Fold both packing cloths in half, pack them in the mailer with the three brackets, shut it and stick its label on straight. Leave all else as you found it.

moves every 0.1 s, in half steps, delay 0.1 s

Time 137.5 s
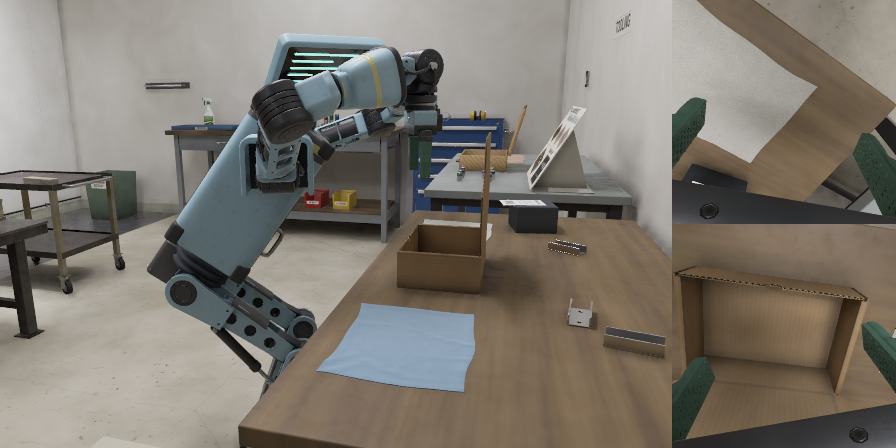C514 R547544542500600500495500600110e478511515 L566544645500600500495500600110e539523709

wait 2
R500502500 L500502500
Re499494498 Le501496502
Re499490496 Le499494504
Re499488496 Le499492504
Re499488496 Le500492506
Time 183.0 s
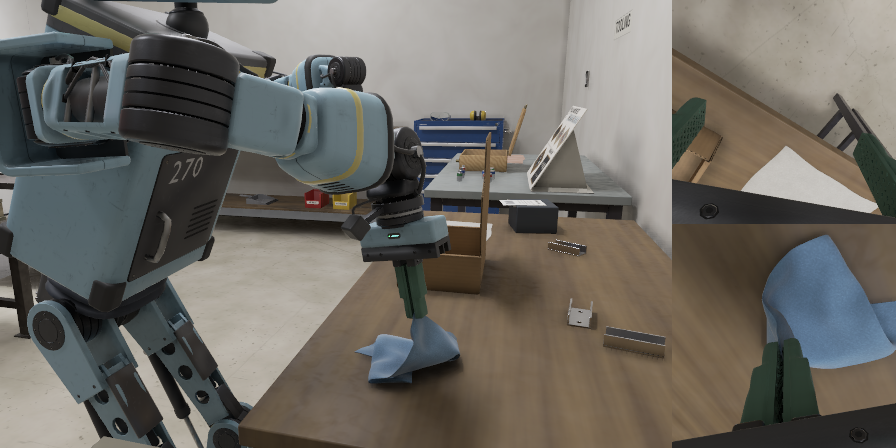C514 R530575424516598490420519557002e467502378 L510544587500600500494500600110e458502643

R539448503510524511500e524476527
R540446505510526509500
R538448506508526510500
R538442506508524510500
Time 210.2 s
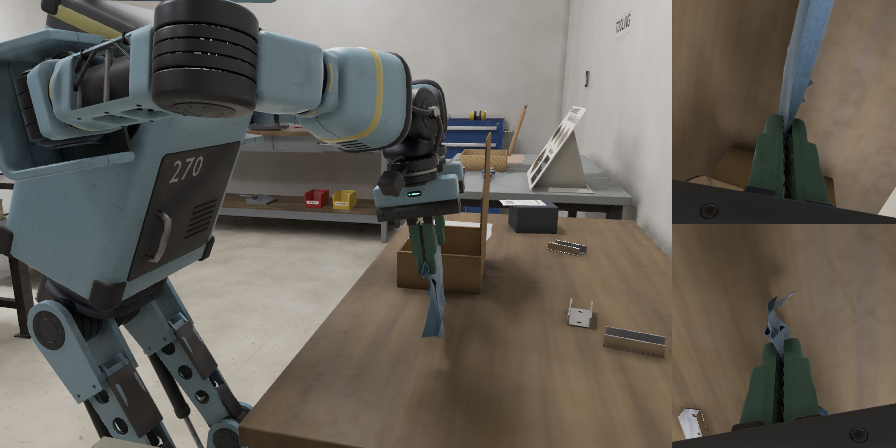C514 R535564434515599495405516526003e472495384 L546564473515599495405516527004e532514553

R521484499499506496500e505488509 L528486495499506498500
R510492499e501490504 L513494495
L504498499
hold
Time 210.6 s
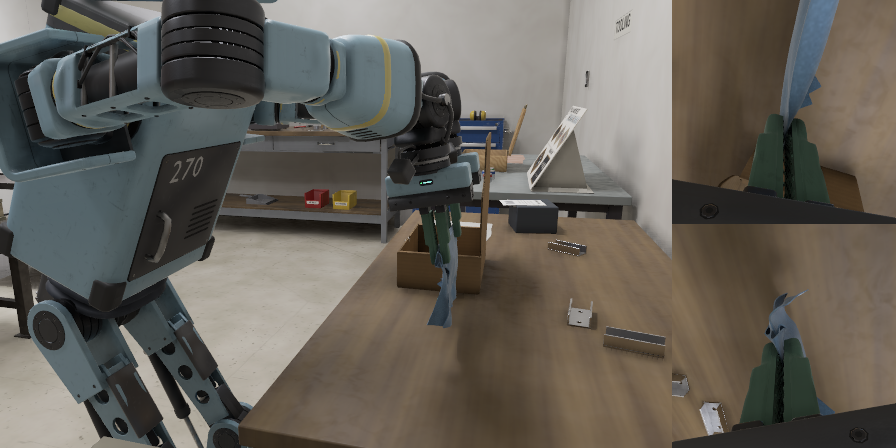C514 R538561434516598494406517530003e473492386 L551561472516599494406517531004e532512551

hold
L500500500
hold
hold
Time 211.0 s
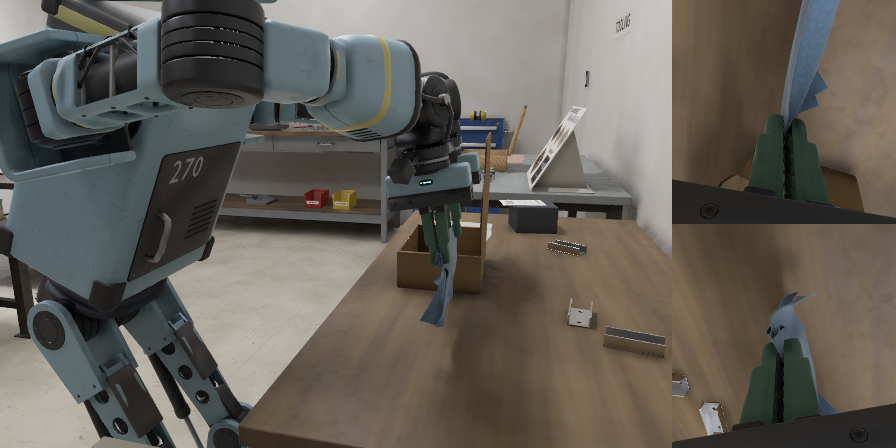C514 R538561434516598494406517530003e473492386 L551561472516599494406517530004e532512551

hold
hold
hold
hold
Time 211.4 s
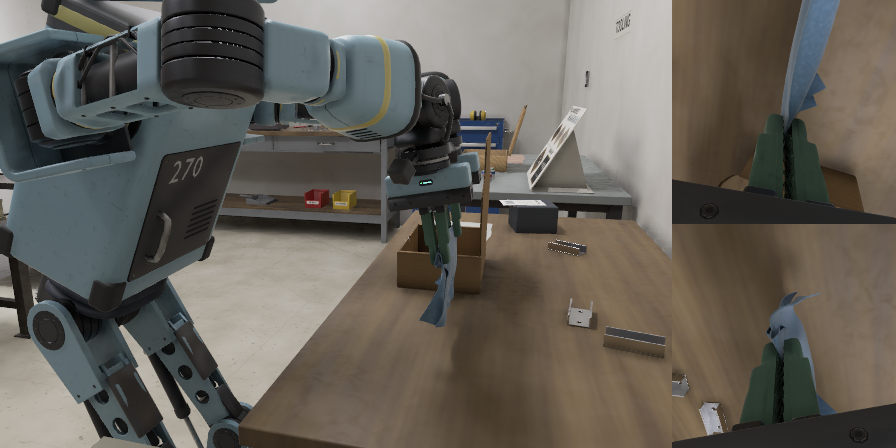C514 R538561434516598494406517530003e473492386 L551561472516599494406517530004e532512551

hold
hold
hold
hold
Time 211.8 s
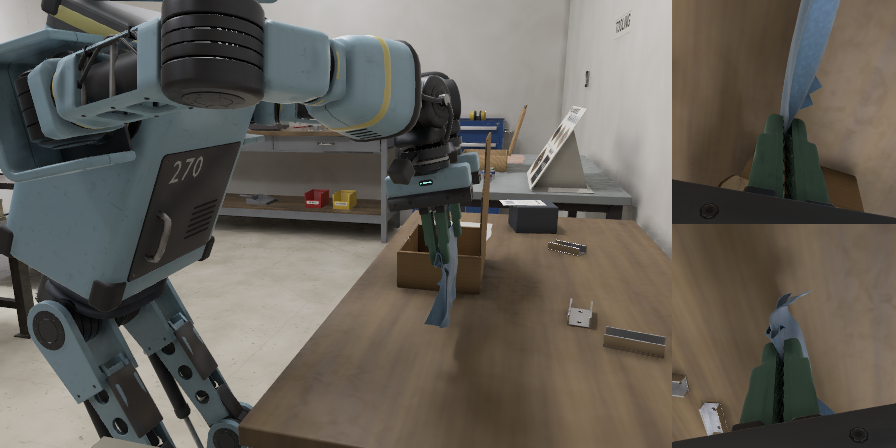C514 R538561434516598494406517530003e473493386 L551561472516599494406517530004e532512551

hold
hold
hold
hold
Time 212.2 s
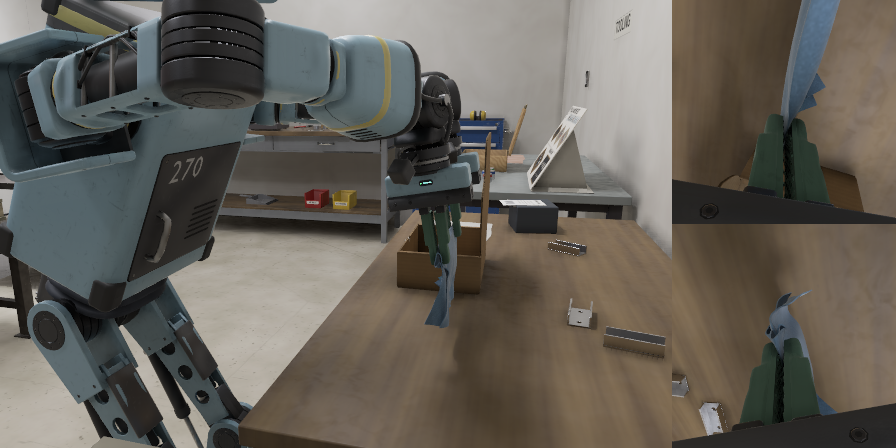C514 R538561434516598494406517530003e473493386 L551561472516599494406517530004e532512551

hold
hold
hold
hold
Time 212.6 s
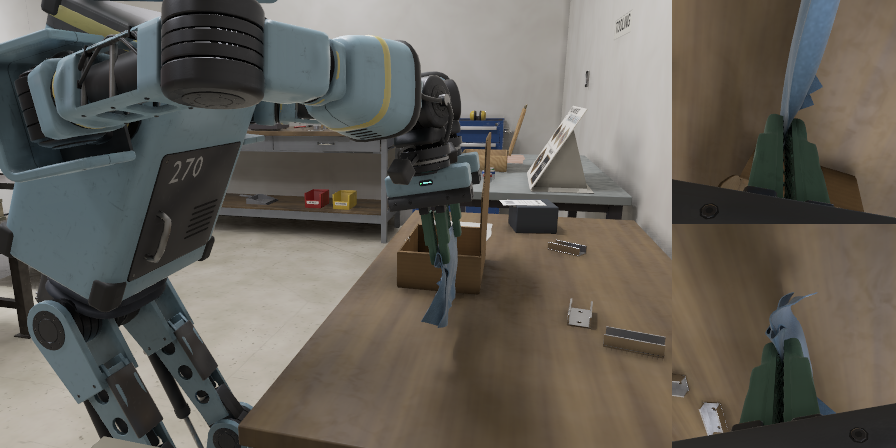C514 R538561434516598494406517530003e473493386 L551561472516599494406517530004e532512551

hold
hold
hold
hold
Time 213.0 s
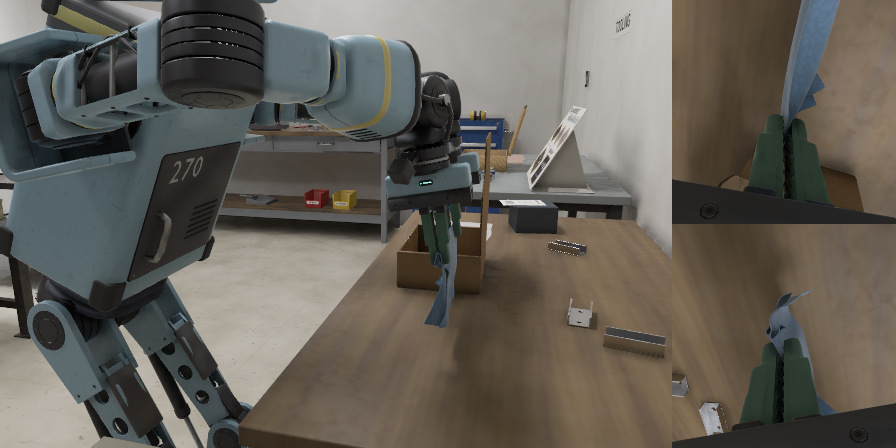C514 R538561434516598494406517530003e473493386 L551561472516599494406517530004e532512551

hold
hold
hold
hold
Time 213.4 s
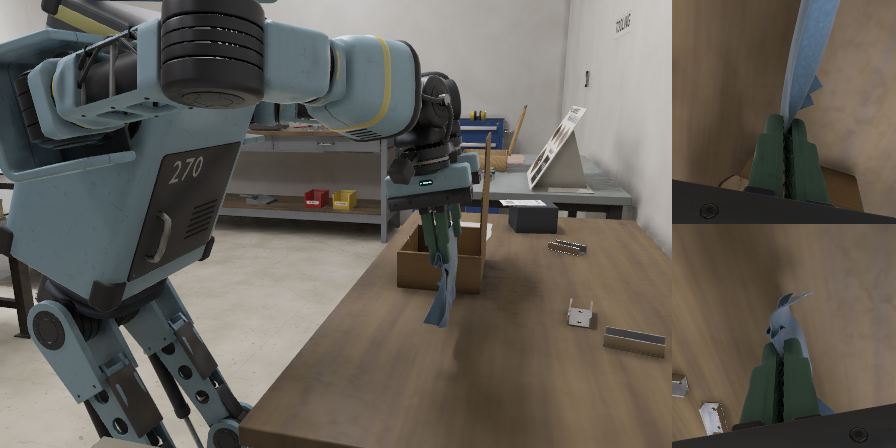C514 R538561434516598494406517530003e473493386 L551561472516599494406517530004e532512551

hold
hold
hold
hold
hold
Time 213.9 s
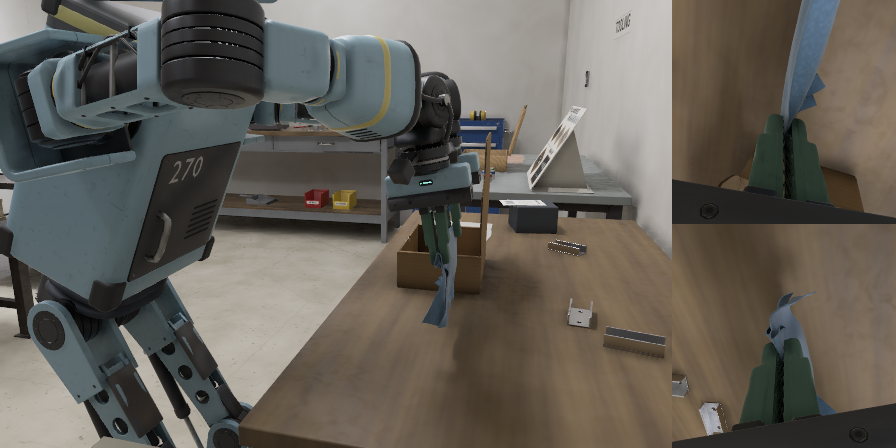C514 R538561434516598494406517530003e473493386 L551561472516599494406517530004e532512551

hold
hold
hold
hold
hold
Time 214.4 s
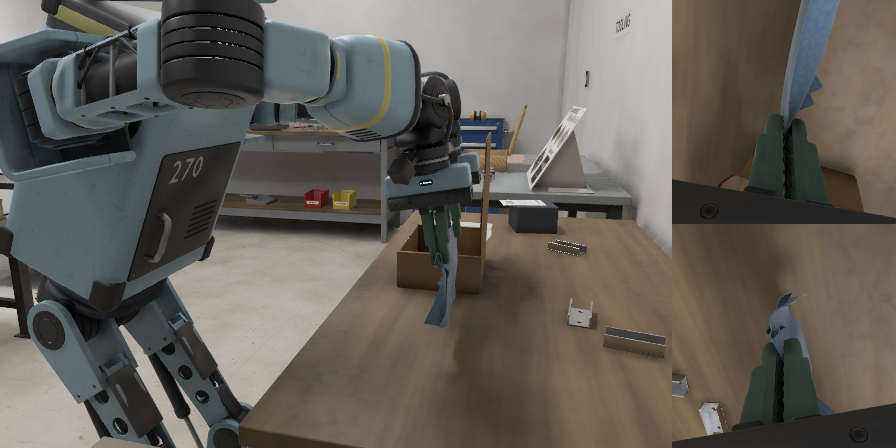C514 R538561434516598494406517530003e473493386 L551561472516599494406517530004e532512551

hold
hold
R487500498 L487498498
R470502498501502502500 L470498498
R452502496 L453496499503500501500
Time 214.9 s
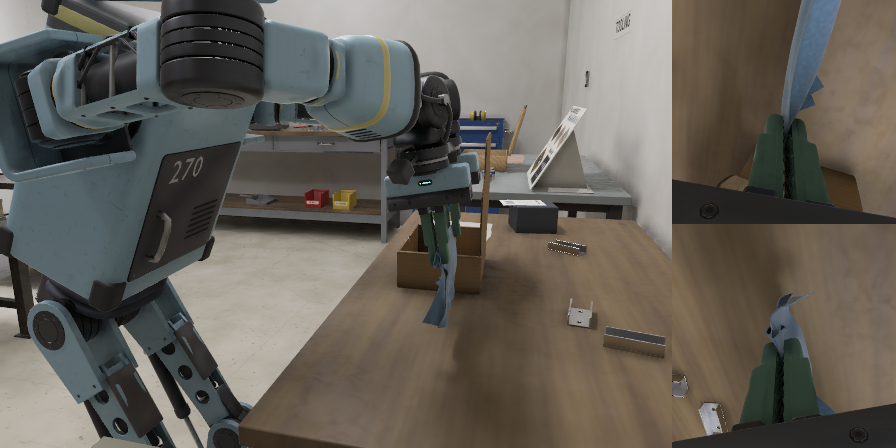C514 R537561434516598494406517530003e473492385 L550561472516599494406517530004e532512551

R442502497501500504500 L443498501
R438500498 L437498501501500504500
R437498503501500504500e472490476 L437500503501500504500
R437498503502500506500e473490478 L438502505503500503500
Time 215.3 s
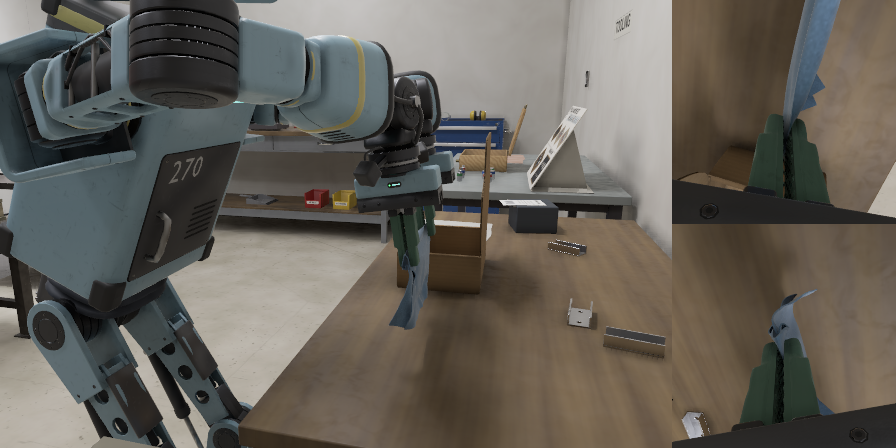C514 R526561433515599495406516530003e467492380 L538560472515599495406516531004e532512551

R439502502502500506500e476494481 L439502507503500503500
R440506504502500506500 L439504508502500506500
R441506506502502506500 L439506508502500506500
R441508506503500508500 L439510508503500508500
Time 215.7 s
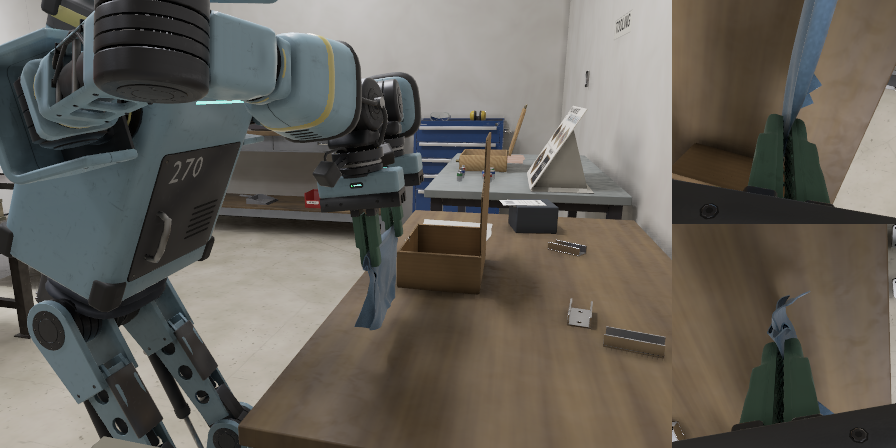C514 R512562434512599497405512530003e462491375 L525561473512599496406513531004e532513551

R446518504501500510500 L445516506503500509500
R473532501503500514500 L473532501505500513500
R503544497505500520500 L503546497507500519500
R525550493507500521500e525524517 L525552493507500521500
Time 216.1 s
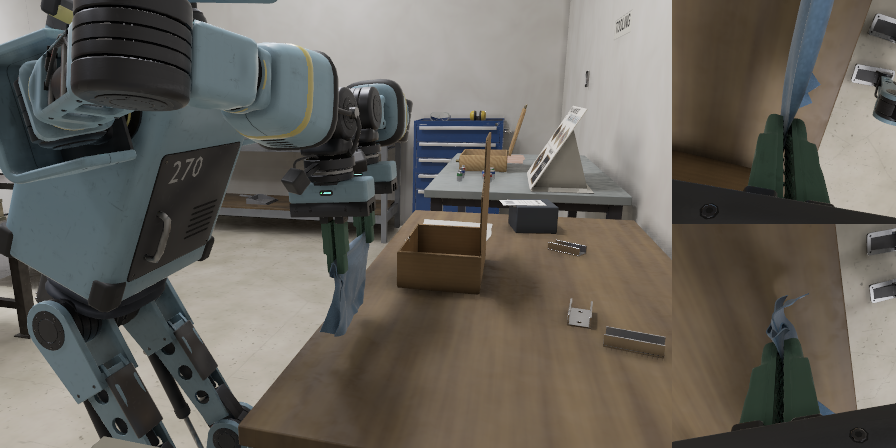C514 R502565436505600499405505531003e459493373 L514565474506600499405506531004e531517549

R533548491507500519500e525528517 L535548492505500520500
R536544487506500517500e526528519 L537544489504500518500
R538540487503500516500 L537540489505500515500
R540536486503500516500 L540538488505500515500
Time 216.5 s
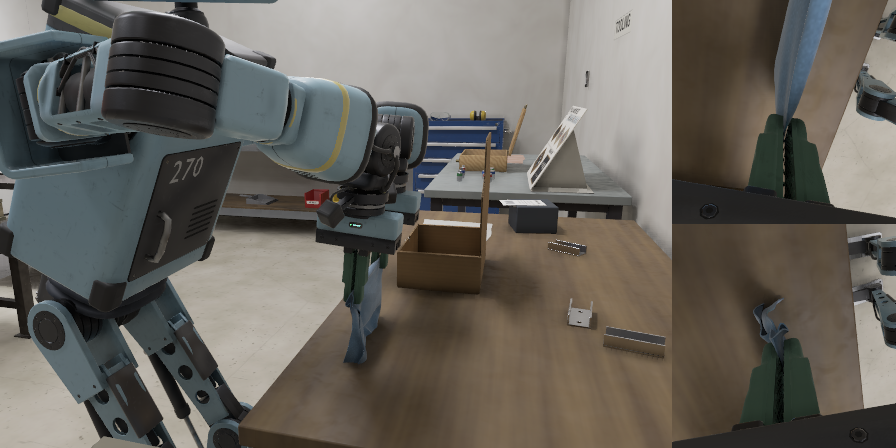C514 R508576434490599504405489530003e465500376 L521575472490599503405490530004e530523547

R540538488505500515500 L543540489505500515500
R538542489505500515500 L539542491505500515500
R534544488505500513500 L535542490505500513500
R532546489503500514500 L535544490503500514500
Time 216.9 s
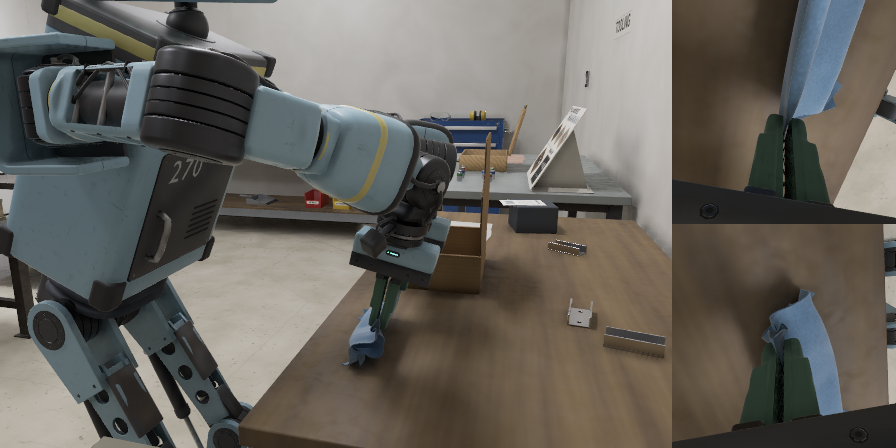C514 R517584431478597508407476530003e471507382 L529584470479597508407477530004e528526542

R530546489503500514500 L533546491503500514500
R523540492501500510500 L525538493503500509500
R517526494502500506500 L518524496502500506500
R508512497 L508512499
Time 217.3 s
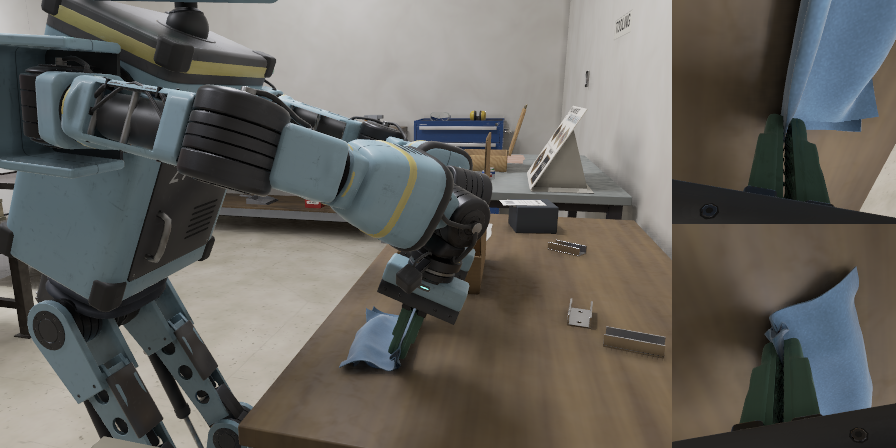C514 R523594429468594510410467529003e476515389 L535593468469595510410467529004e524530533

hold
hold
R499500498
R499498498498500501519 L502500499503500501518
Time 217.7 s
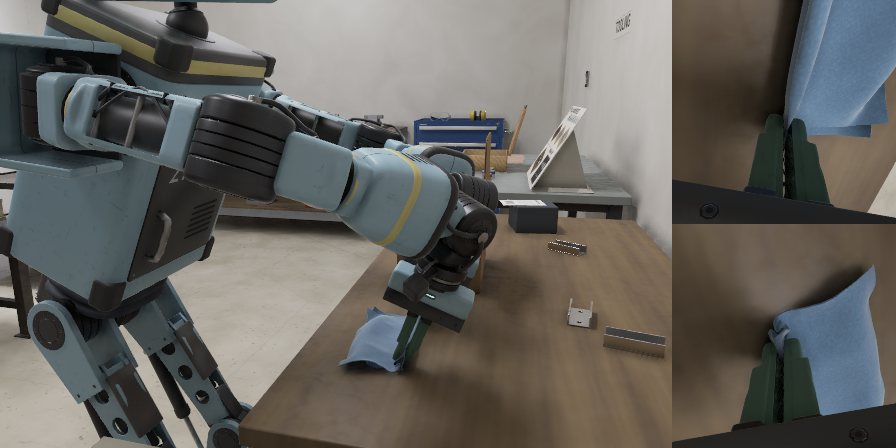C514 R524595429468594511411466529003e477516391 L536595467468594510410467529004e524531532

R501492497 L503498497
R504488499 L504496494
R504490501 L502496495
hold
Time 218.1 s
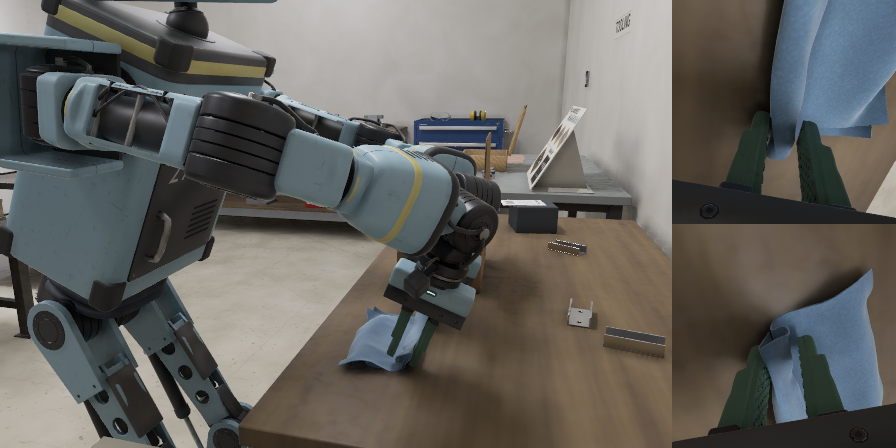C514 R524594428467594510411466529022e477515391 L537594467468594511410466528022e523530530

hold
hold
R518498496499500498506e508492512 L518496498497502499503
R533490493498500494509 L534488494496502495509
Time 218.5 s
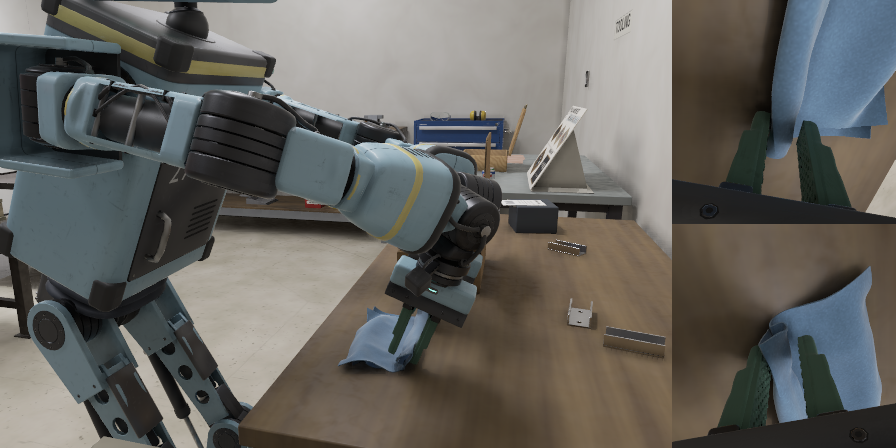C514 R525593428467594510411466529024e477515391 L537594467468594511410466529023e523530530

R530468489495500485500 L533466497493500486500
R514446491492500477505 L518444502492500477505
R502430493491504474500 L507432508491504475500
R493430498492510477500 L499434509492510477503
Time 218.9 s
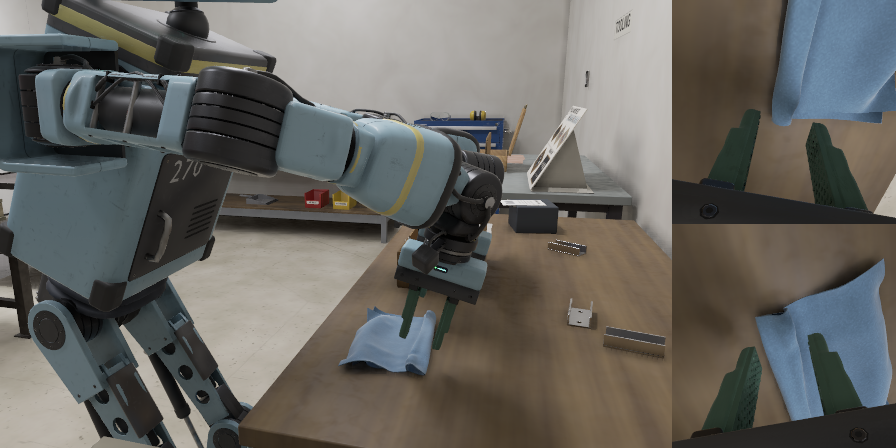C514 R530585426479598506407479530036e477510390 L543585466479598506407478531036e526525533

R489438504493520486500e476452473 L495440515493520486500
R485444512495528493505e484454484 L490444520495528493500
R478448521496532495500e485462486 L485448531496532495500
R471450525496532495503 L481452536496532495505
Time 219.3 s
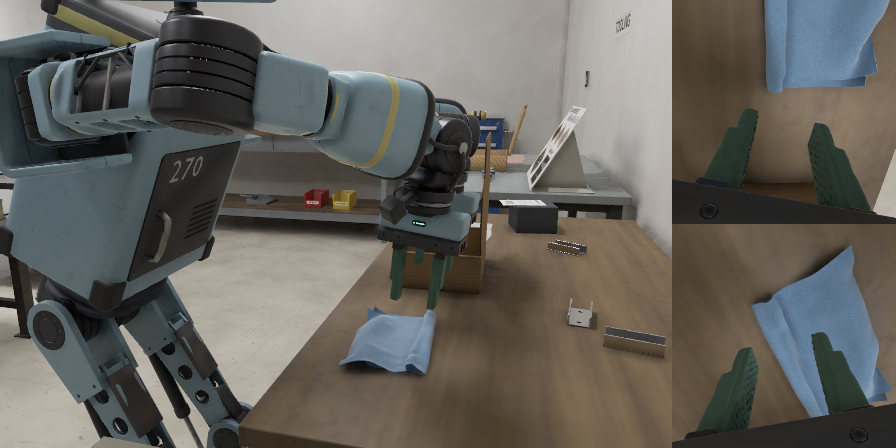C514 R527571428490599503412490546041e472499383 L542572470490599504412490547039e530518542

R466454531496532495500 L477454542496532495500
R462460537496532495500 L475458545497532497503
R458468544497532497500 L474462552497532497500
R454472550497534497505 L471468557496532495500
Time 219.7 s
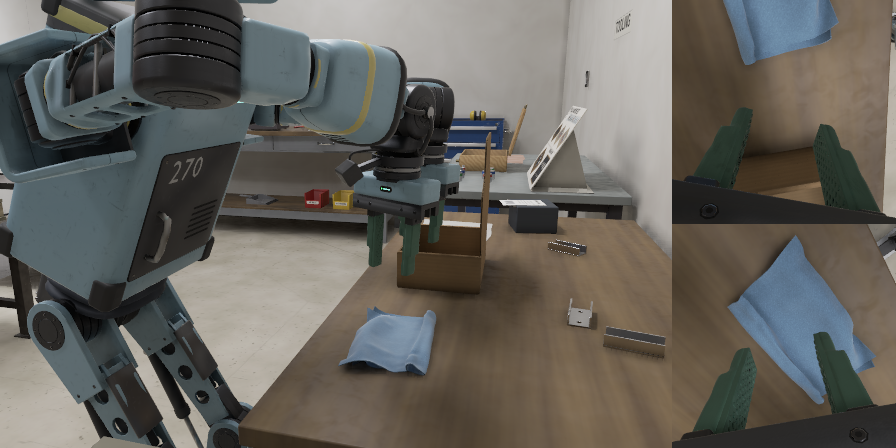C514 R520562435495600502425495566044e469492381 L537563480495600502426495567047e532514553

R450478556496532495500e501468510 L469476562496532495500
R452482557496530495500 L469482562497530497503
R461490547499524496500 L475490549497524499500
R474496530499516498500 L484496533499516498500
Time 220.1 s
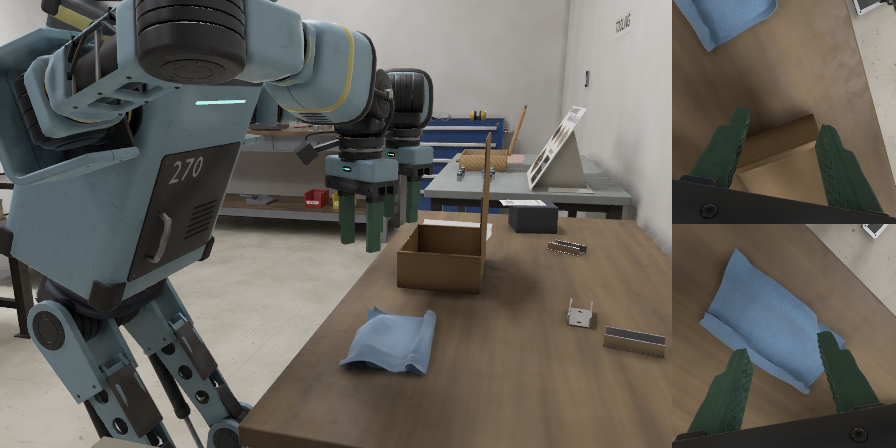C514 R510558447500600500443500582049e469486383 L530558493499600500443500582050e532512568

R488500513 L491500516
R497500503501502502504
hold
R500500500500500500497
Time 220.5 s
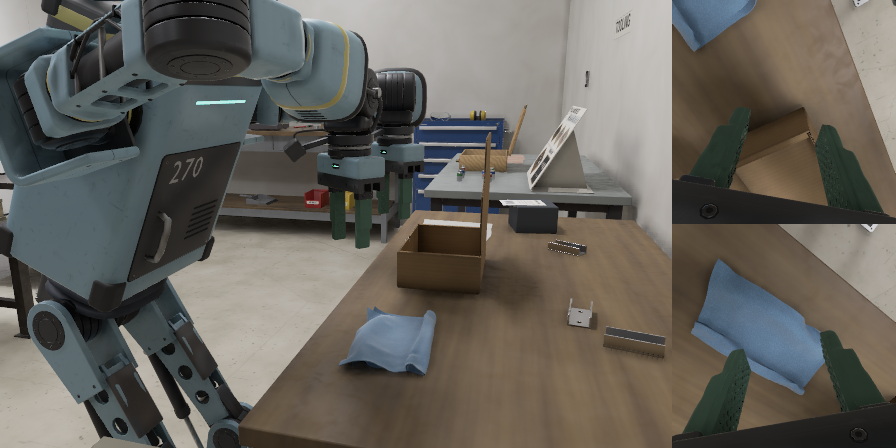C514 R507557450500600500447500585053e470485385 L529557496500600499447500585050e531512573

hold
hold
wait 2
B500502500
B500505500
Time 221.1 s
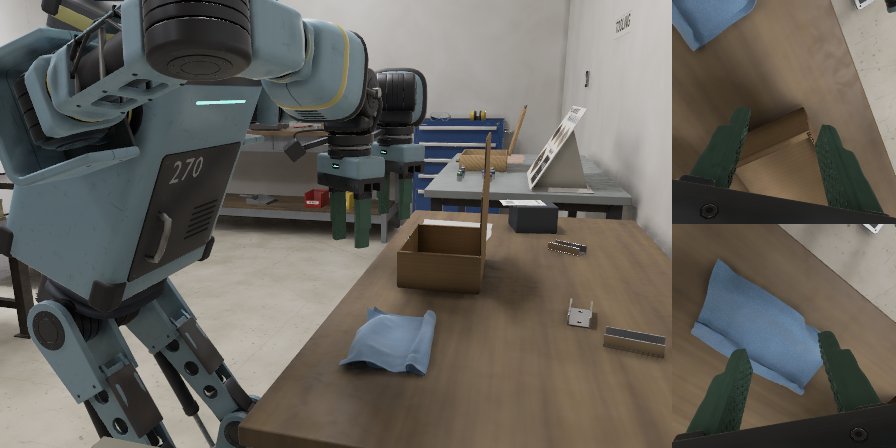C514 R507557450500600499447500585050e470485385 L529557496500600500447500585050e531512572

B500508500
B500510500
B500512500
B500515500
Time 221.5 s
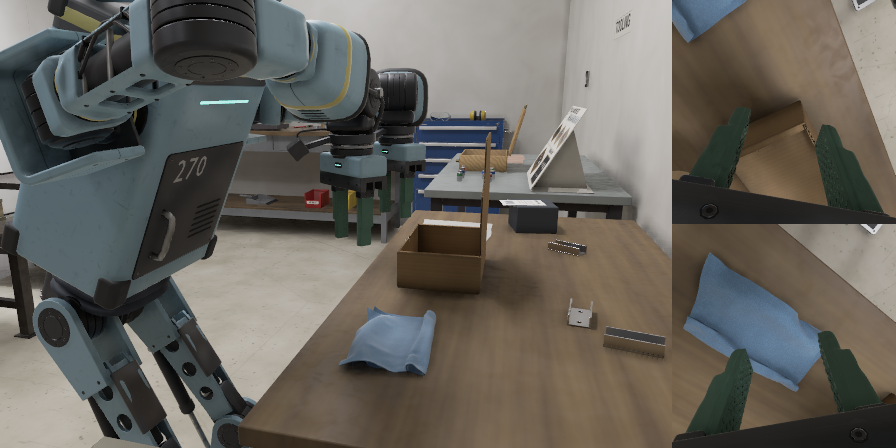C514 R508557453500600499447500585050e471485387 L530557499500600500447500585050e532512575

B500517500
B500520500
B500522500
B500524500
